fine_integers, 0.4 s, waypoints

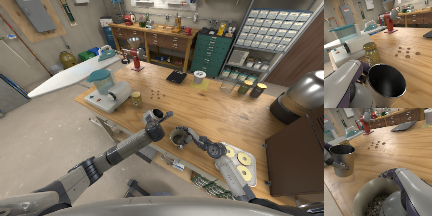R 438 -106 48, 7 82 -57, 100 -9 1, 96, tips 16 -20 118, 21 108 123, 4 106 125, -12 102 121, -27 98 105. L 545 37 101, 45 -21 -87, -75 -62 -24, 67, tips 16 -6 124, 21 -89 126, 4 -87 125, -13 -82 122, -28 -84 109. Base. Head -1 48. Camera 129 -2 662, 67 -1 -74, -2 -100 0
43773,-10594,4785,-17206,-15833,-9059,9600,1586,-2040,11788,2137,10794,12271,394,10600,12489,-1244,10243,12125,-2704,9849,10533,54515,3735,10100,-27001,13588,-7999,6676,1587,-600,12445,2135,-8851,12552,406,-8701,12539,-1289,-8241,12186,-2751,-8373,10942,0,0,0,-185,8394

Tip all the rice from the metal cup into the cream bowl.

43767,-10599,4745,-17138,-15749,-9056,9600,1519,-1807,11907,2137,10394,12471,392,10594,12494,-1249,10222,12129,-2765,10062,10377,62588,7586,10100,-28789,6987,-10672,5243,1604,-3329,12120,2068,-7367,12526,392,-7823,12425,-1191,-7820,12133,-2751,-8376,10941,-16,-22,-5,-157,8375
